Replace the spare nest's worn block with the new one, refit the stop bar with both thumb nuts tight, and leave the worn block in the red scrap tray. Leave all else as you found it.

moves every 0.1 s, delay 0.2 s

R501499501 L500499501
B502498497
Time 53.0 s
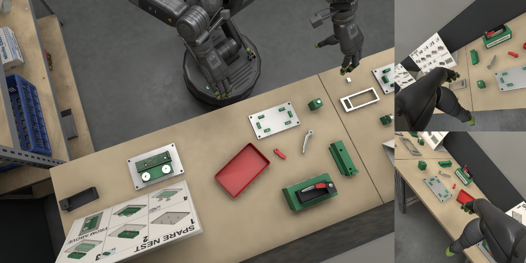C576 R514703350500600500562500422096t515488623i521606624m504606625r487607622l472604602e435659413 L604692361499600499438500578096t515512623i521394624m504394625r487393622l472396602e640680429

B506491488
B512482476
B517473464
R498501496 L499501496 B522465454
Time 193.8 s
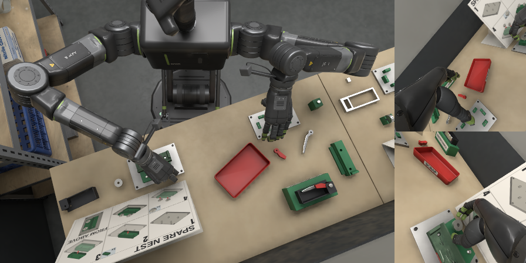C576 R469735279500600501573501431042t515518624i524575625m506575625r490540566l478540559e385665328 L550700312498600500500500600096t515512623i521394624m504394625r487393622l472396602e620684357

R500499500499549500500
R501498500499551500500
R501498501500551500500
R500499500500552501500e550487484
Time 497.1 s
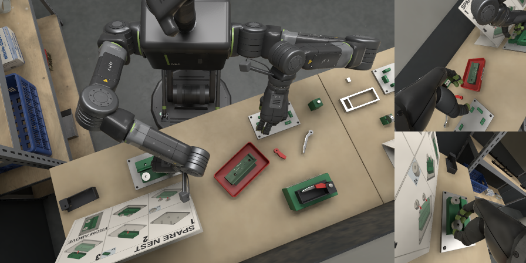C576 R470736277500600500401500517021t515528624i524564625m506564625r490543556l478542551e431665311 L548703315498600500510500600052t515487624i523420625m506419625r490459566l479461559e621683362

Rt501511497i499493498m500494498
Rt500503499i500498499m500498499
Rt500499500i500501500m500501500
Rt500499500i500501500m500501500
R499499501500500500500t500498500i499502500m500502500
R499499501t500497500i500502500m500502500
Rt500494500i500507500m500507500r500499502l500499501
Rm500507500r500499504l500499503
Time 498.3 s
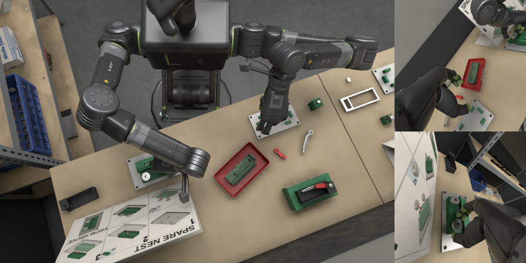C576 R471736277500600500401500517038t515520624i524574626m507573625r490541560l478540554e432666311 L548703315498600500510500600052t515487624i523420625m506419625r490459566l479461559e621683362

R499498501500482500500r500500502l500500502
R498498501500470500500r500500502l500500501
R498498502500459500500e482488507
R498499502500453500500
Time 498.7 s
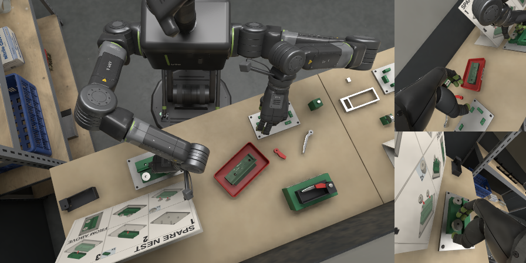C576 R471736278500600500400500493039t515520624i524574626m507574625r490540565l479539559e429664312 L548703315498600500510500600052t515487624i523420625m506419625r490459566l479461559e621683362

R499499501500453499500
R500500501500454499500e469493509
R500500501500456500500
R499501501499465500500
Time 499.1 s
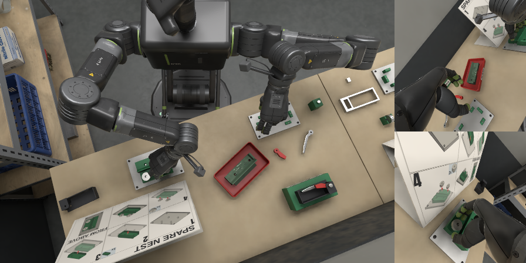C576 R471736278501600501426501433039t515520624i524574626m507574625r490540566l479539559e418660315 L548703315498600500510500600052t515487624i523420625m506419625r490459566l479461559e621683362

R499503501500476500500
R500502501500488499500
hold
Rt499499501
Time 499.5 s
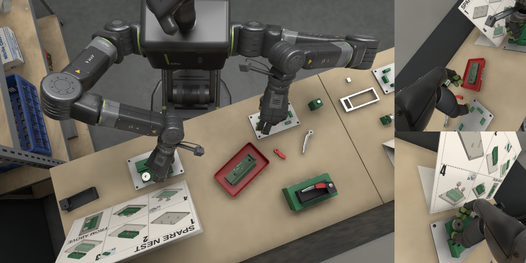C576 R471737278500600501454500411038t516521624i524574626m507574625r490540566l479539559e410660317 L548703315498600500510500600052t515487624i523420625m506419625r490459566l479461559e621683362

Rt499498501
Rt499498501i500499500
R498500501t499504500i500494500m500495500
Rt499505500
Rt499505500i500494500m500495500
Rt500505500i500494500m500495500
